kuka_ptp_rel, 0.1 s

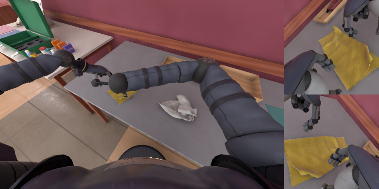R joints 84 4 -93 107 46 -99 104, 459 89 88, 4 0 -100, 100 -6 4, 48, tips 15 15 124, 24 78 125, 6 79 125, -10 40 66, -22 40 59. L joints 89 63 -96 102 105 -48 -20, 527 230 91, -6 -7 -100, -60 80 -2, 48, tips 15 -16 124, 23 -78 126, 6 -78 125, -10 -40 66, -21 -39 60. Torso joints 623. Base. Head 0 54. Camera 123 1 525, 58 0 -81, 0 -100 0

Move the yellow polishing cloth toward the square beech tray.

R: PTP_REL {A1 -0.86, A2 -2.96, A3 -0.35, A4 -2.92, A5 0.33, A6 -1.94, A7 3.27}
R: GRIP(48.0)
L: PTP_REL {A1 -0.77, A2 -1.29, A3 0.89, A4 -3.67, A5 3.29, A6 -2.58, A7 -5.28}
